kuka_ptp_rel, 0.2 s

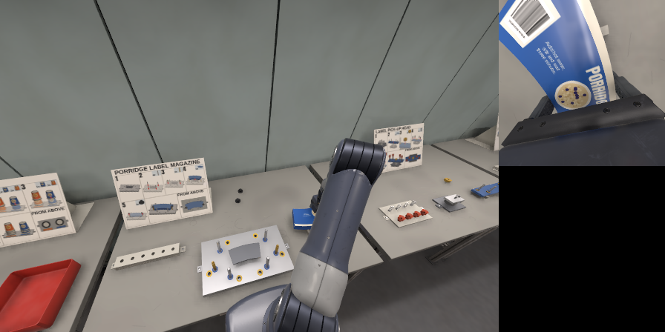R joints 42 52 86 0 42 -132, 409 -318 893, 0 0 -100, -100 0 0, 97. Torso joints 586. Base. Head -14 39. Camera 24 131 1623, 75 -19 -63, -25 -97 0

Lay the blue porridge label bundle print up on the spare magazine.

PTP_REL {A1 -0.01, A2 -2.04, A3 0.17, A4 -0.04, A5 1.99, A6 0.54}
GRIP(87.1)
